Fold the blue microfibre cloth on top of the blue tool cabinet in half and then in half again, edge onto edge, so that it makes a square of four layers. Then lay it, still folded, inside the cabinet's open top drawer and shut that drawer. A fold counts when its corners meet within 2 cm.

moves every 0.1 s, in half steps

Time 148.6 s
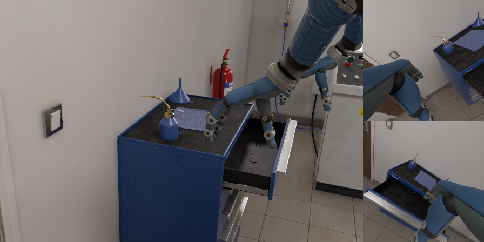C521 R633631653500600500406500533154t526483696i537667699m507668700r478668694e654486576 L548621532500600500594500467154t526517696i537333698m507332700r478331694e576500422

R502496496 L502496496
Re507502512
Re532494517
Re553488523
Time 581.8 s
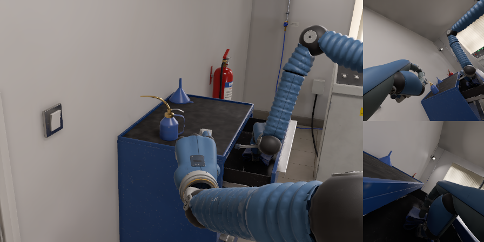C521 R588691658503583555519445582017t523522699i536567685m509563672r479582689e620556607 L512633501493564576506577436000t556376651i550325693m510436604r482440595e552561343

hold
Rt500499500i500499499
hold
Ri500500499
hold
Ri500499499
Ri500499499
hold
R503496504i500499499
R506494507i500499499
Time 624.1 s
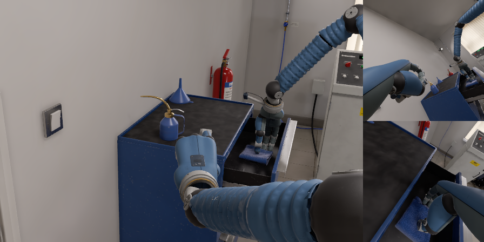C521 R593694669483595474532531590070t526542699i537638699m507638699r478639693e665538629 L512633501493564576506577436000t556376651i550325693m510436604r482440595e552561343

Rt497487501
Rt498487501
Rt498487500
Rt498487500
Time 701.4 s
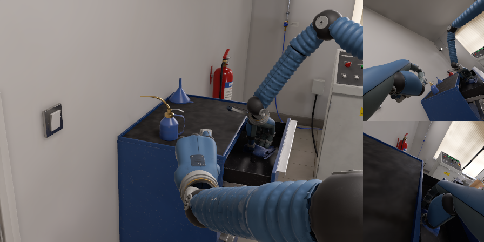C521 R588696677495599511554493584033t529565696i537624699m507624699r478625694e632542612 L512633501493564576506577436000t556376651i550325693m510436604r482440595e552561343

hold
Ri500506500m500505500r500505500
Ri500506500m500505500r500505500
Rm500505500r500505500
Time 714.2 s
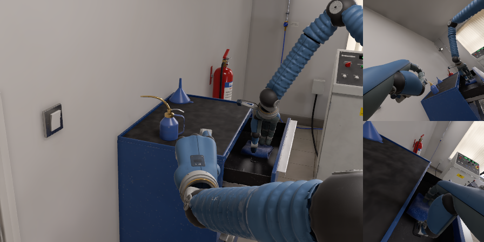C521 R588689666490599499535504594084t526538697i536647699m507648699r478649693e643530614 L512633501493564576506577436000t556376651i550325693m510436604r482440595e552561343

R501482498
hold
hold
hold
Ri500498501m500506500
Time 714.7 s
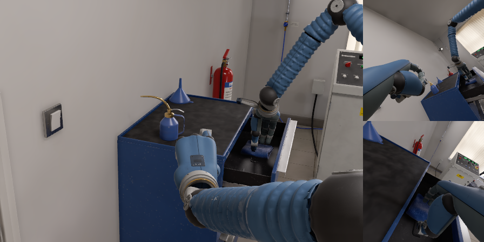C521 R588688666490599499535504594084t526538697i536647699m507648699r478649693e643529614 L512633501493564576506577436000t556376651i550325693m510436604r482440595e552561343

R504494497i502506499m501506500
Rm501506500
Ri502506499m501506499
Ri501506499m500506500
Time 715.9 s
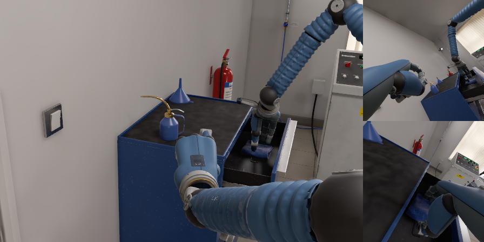C521 R588688666490599499535504594106t526538697i540669695m508672698r478649693e644529614 L512633501493564576506577436000t556376651i550325693m510436604r482440595e552561343

Ri500506498m500506499
Ri500506498m500506498
Ri500506498m500506498
Ri500506498m500506499
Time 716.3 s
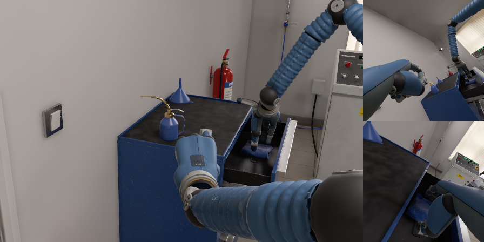C521 R588688666490599499535504594114t526538697i540676692m508680696r478649693e644529614 L512633501493564576506577436000t556376651i550325693m510436604r482440595e552561343

Rt500499501i501506498m500506499
Ri501506498m500506498
Ri501506498m500506498
Rt500499500i500506497m500506498
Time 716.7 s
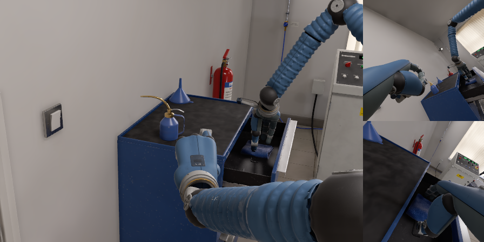C521 R588688666490599499535504594123t526537697i541684690m508687694r478649693e644529614 L512633501493564576506577436000t556376651i550325693m510436604r482440595e552561343

Ri500506497m500506498
Rt500499500i500505497m500506498
Ri500505497m500506498r499494500
Ri500505497m500506498
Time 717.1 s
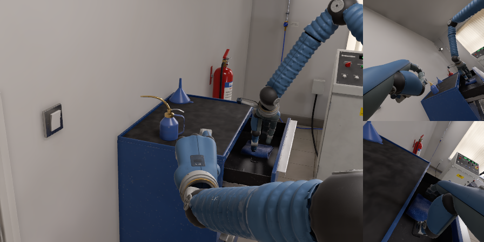C521 R588688666490599499535504594131t526536697i541691686m508695691r478648693e644529614 L512633501493564576506577436000t556376651i550325693m510436604r482440595e552561343

Ri501505497m500505498r500494500
Ri501505497m500504499r500495500
Ri501505497m500503499r500496500
Ri500504497
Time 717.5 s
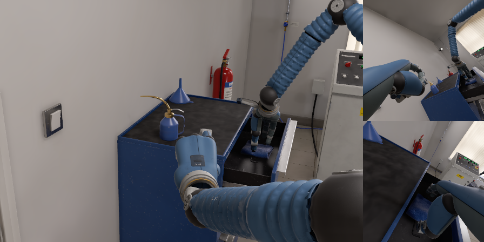C521 R588688666490599499535504594138t526536698i542698682m508701690r478640693e644529614 L512633501493564576506577436000t556376651i550325693m510436604r482440595e552561343

Ri500503498m500502499
Rt500501500
hold
Rt500499500m500501500
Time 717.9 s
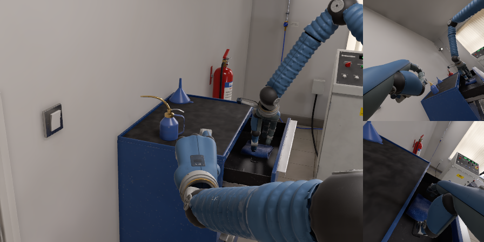C521 R588688666490599499535504594139t526537698i542701680m508703689r478639693e644529614 L512633501493564576506577436000t556376651i550325693m510436604r482440595e552561343

hold
Rm500501500
Rm500501500
Rt500501501m500501500
R503496499m500501500
R512496508497504501500t500500501m500502500
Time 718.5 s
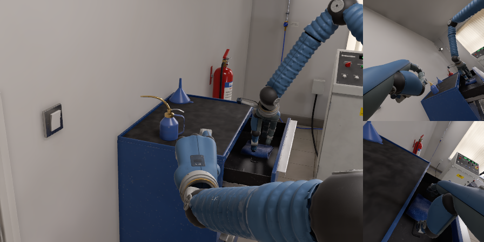C521 R588688666490599499535504594141t526536698i542701680m508705689r478639693e644529614 L512633501493564576506577436000t556376651i550325693m510436604r482440595e552561343

R525498518493508501500t499498501
R534498527490510502500t499497500m500502499
R537500528489510504500m500502499
R530502525492508503500
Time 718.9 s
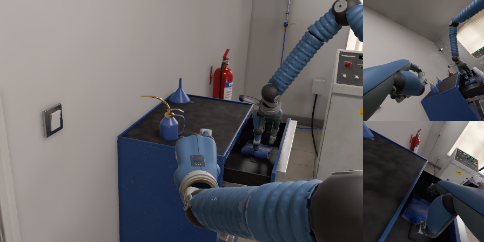C521 R593688670489599495540509591145t525534699i542701680m508708688r478639693e650530618 L512633501493564576506577436000t556376651i550325693m510436604r482440595e552561343

R524506520493508501500
R513510510m500501500
R508514502t500501500
Rm500501500
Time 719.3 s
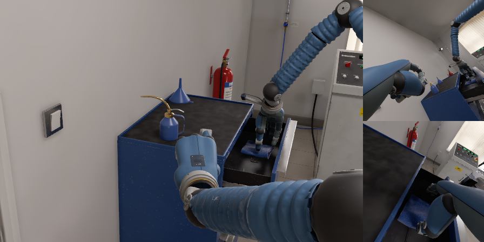C521 R596691673488599491543513589146t525533699i542701680m507709688r478639693e653532621 L512633501493564576506577436000t556376651i550325693m510436604r482440595e552561343

R502502496m500502500
hold
Rt500501500m500502499
Rm500503499
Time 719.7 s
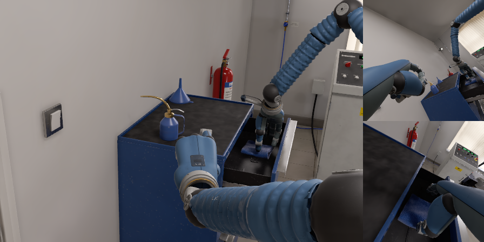C521 R596691673488599492543513589146t525535699i542701680m507712687r478639693e652533621 L512633501493564576506577436000t556376651i550325693m510436604r482440595e552561343

hold
Rm500502499
R502496496m500503499
R502500496
R501506498499500502500t500501499m500502499
R501510498
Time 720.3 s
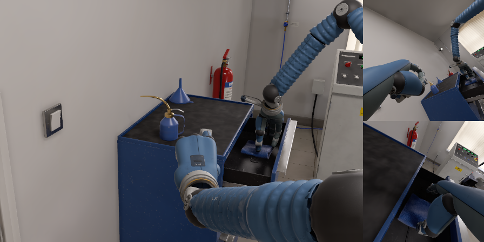C521 R596692673488599492543513589148t525535698i542701680m507717685r478639693e652533621 L512633501493564576506577436000t556376651i550325693m510436604r482440595e552561343

R501510498
R501508498
R501506498
R501504498
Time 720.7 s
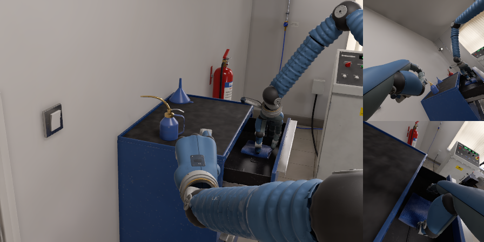C521 R596695673487599491543513589147t525536698i542701680m507717685r478639693e651535622 L512633501493564576506577436000t556376651i550325693m510436604r482440595e552561343

hold
hold
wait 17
R502498496
R502500496502500501500
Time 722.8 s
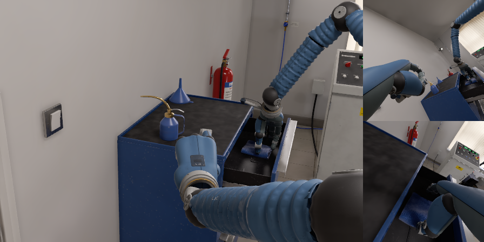C521 R596695673487599491543513589147t525536698i542701680m507717685r478639693e651536622 L512633501493564576506577436000t556376651i550325693m510436604r482440595e552561343

hold
hold
hold
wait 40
Rt501506500
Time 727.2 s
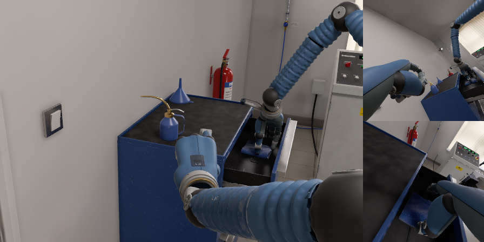C521 R596696673487599492543513589147t525536698i542701680m507717685r478639693e650536621 L512633501493564576506577436000t556376651i550325693m510436604r482440595e552561343

hold
Rt501506500
Rt501506500
Rt501506500
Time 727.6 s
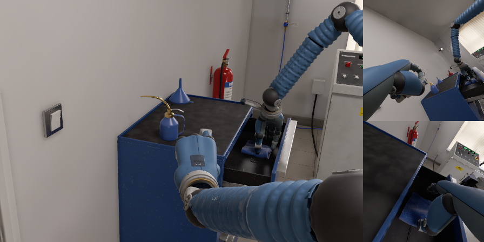C521 R596696673487599492543513589139t527544698i542701680m507717685r478639693e650536621 L512633501493564576506577436000t556376651i550325693m510436604r482440595e552561343

hold
hold
hold
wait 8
R500500496504500500500
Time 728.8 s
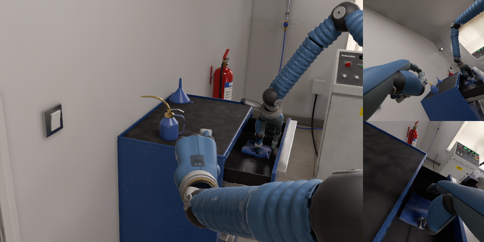C521 R596696673487599492543513589135t527548698i542701680m507717685r478639693e650536621 L512633501493564576506577436000t556376651i550325693m510436604r482440595e552561343

R501502494508500497500
R499504493511500494500e447512475
R499504493511500494500
R501504494511500494500
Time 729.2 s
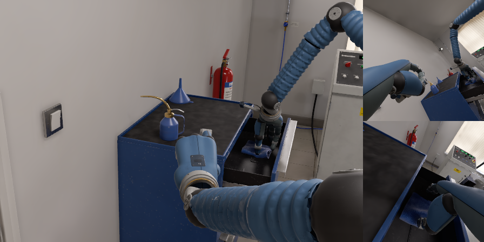C521 R595697673490599498543507590135t527548698i542701680m507717685r478639693e644536618 L512633501493564576506577436000t556376651i550325693m510436604r482440595e552561343

R501504494511500496500
hold
hold
hold
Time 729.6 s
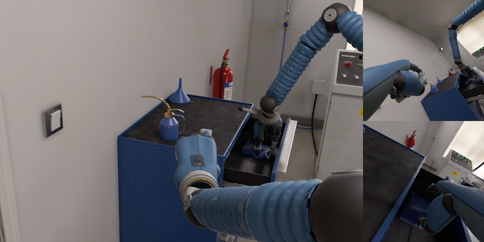C521 R595697673492600502543502590135t527549697i542701680m507717685r478639693e640536615 L512633501493564576506577436000t556376651i550325693m510436604r482440595e552561343

Rr501506500
hold
Rr500506500
Rr500504500
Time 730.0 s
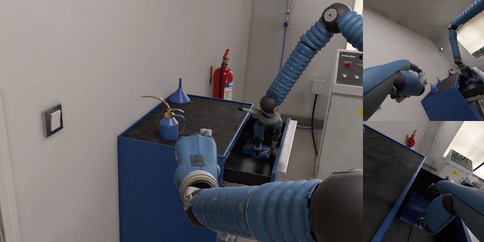C521 R595697673492600502543502590135t527549697i542701680m507717685r478645693e640537616 L512633501493564576506577436000t556376651i550325693m510436604r482440595e552561343

hold
Rr500503500
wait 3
R503490499
R503482499t500499501
